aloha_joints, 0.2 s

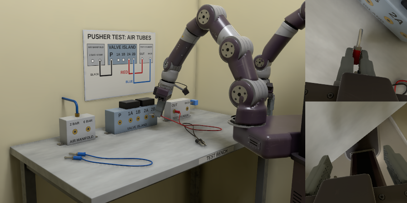R joints -40 10 9 126 0 35 40, 287 1 94, 0 0 -100, 0 -100 0, 94. L joints 29 22 11 109 -17 27 45, 415 419 83, 13 23 -96, 86 -51 0, 14. Torso joints 652. Base. Camera -932 766 393, 96 -23 -18, -23 -97 1
[0.503, 0.379, 0.186, 1.896, -0.305, 0.469, 0.788, 0.14, -0.698, 0.173, 0.162, 2.201, -0.001, 0.607, 0.698, 1.00, 0.652, 0.000, 0.000, 0.000]

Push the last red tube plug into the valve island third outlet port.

[0.533, 0.399, 0.171, 1.900, -0.149, 0.408, 0.323, 0.00, -0.698, 0.173, 0.162, 2.201, -0.001, 0.607, 0.698, 1.00, 0.652, 0.000, 0.000, 0.000]
